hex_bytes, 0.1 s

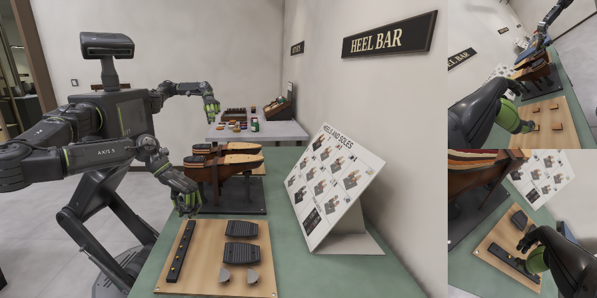R -130 400 607, -2 98 -19, 100 1 -9, 14, tips 15 32 124, 24 62 125, 7 61 125, -10 40 66, -21 39 60. L -79 253 1206, 9 94 -33, -24 34 91, 67, tips 15 -6 124, 24 -88 126, 7 -87 126, -10 -41 66, -22 -39 59. Base. Camera 1285, -1 32 95, 100 4 0

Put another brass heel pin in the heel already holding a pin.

8087FC866800800800D9F8008008008008008008008008008008008008008008008008008008008008004EC800800800800800800800800800800800800800800800800800800
